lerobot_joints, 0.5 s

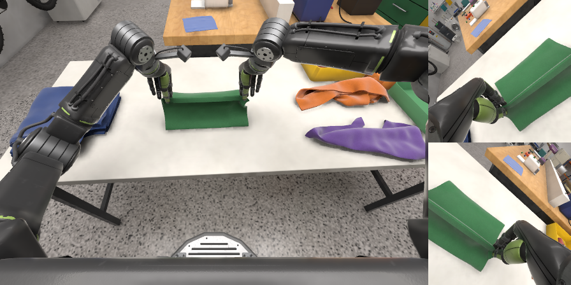R joints 101 29 -105 90 75 -65 60, 568 -100 108, -14 -1 -99, 99 9 -14, 0, tips 16 37 126, 22 52 126, 4 53 126, -13 47 122, -28 49 109. L joints 60 27 -44 95 41 -99 41, 557 151 108, -14 0 -99, -99 1 14, 1, tips 16 -35 126, 22 -51 126, 4 -52 125, -13 -47 122, -28 -49 109. Torso joints 350. Base. Head 0 55. Camera 96 0 508, 57 0 -82, 0 -100 0
{"right_j1.pos": 101.3, "right_j2.pos": 29.4, "right_j3.pos": -104.8, "right_j4.pos": 89.7, "right_j5.pos": 74.8, "right_j6.pos": -64.6, "right_j7.pos": 60.4, "right_grip.pos": 0, "right_thumb_x.pos": 15.6, "right_thumb_y.pos": 37.2, "right_thumb_z.pos": 126.0, "right_index_x.pos": 21.6, "right_index_y.pos": 51.6, "right_index_z.pos": 126.0, "right_middle_x.pos": 4.4, "right_middle_y.pos": 52.9, "right_middle_z.pos": 125.6, "right_ring_x.pos": -12.7, "right_ring_y.pos": 47.2, "right_ring_z.pos": 121.5, "right_little_x.pos": -27.8, "right_little_y.pos": 48.9, "right_little_z.pos": 109.4, "left_j1.pos": 60.3, "left_j2.pos": 27.3, "left_j3.pos": -44.2, "left_j4.pos": 95.3, "left_j5.pos": 40.9, "left_j6.pos": -99.3, "left_j7.pos": 41.4, "left_grip.pos": 1, "left_thumb_x.pos": 16.4, "left_thumb_y.pos": -35.2, "left_thumb_z.pos": 125.8, "left_index_x.pos": 22.5, "left_index_y.pos": -51.1, "left_index_z.pos": 125.9, "left_middle_x.pos": 4.3, "left_middle_y.pos": -51.5, "left_middle_z.pos": 125.1, "left_ring_x.pos": -12.7, "left_ring_y.pos": -47.4, "left_ring_z.pos": 122.1, "left_little_x.pos": -28.0, "left_little_y.pos": -49.2, "left_little_z.pos": 109.2, "t1.pos": 350.2, "forward.pos": 0.0, "left.pos": 0.0, "turn_left.pos": 0.0, "pan.pos": 0.0, "tilt.pos": 55.0}

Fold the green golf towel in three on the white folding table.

{"right_j1.pos": 97.0, "right_j2.pos": 21.5, "right_j3.pos": -105.1, "right_j4.pos": 70.4, "right_j5.pos": 80.1, "right_j6.pos": -61.2, "right_j7.pos": 48.6, "right_grip.pos": 0, "right_thumb_x.pos": 16.3, "right_thumb_y.pos": 58.0, "right_thumb_z.pos": 119.0, "right_index_x.pos": 20.3, "right_index_y.pos": 41.7, "right_index_z.pos": 122.2, "right_middle_x.pos": 4.0, "right_middle_y.pos": 48.3, "right_middle_z.pos": 123.8, "right_ring_x.pos": -12.7, "right_ring_y.pos": 47.2, "right_ring_z.pos": 121.5, "right_little_x.pos": -27.7, "right_little_y.pos": 48.9, "right_little_z.pos": 109.4, "left_j1.pos": 63.7, "left_j2.pos": 22.0, "left_j3.pos": -45.9, "left_j4.pos": 77.2, "left_j5.pos": 39.7, "left_j6.pos": -91.6, "left_j7.pos": 33.7, "left_grip.pos": 0, "left_thumb_x.pos": 16.5, "left_thumb_y.pos": -56.5, "left_thumb_z.pos": 118.8, "left_index_x.pos": 20.3, "left_index_y.pos": -39.8, "left_index_z.pos": 121.8, "left_middle_x.pos": 4.6, "left_middle_y.pos": -47.7, "left_middle_z.pos": 123.5, "left_ring_x.pos": -12.7, "left_ring_y.pos": -47.3, "left_ring_z.pos": 122.1, "left_little_x.pos": -27.9, "left_little_y.pos": -49.2, "left_little_z.pos": 109.2, "t1.pos": 349.1, "forward.pos": 0.2, "left.pos": 0.0, "turn_left.pos": 0.0, "pan.pos": 0.0, "tilt.pos": 55.0}
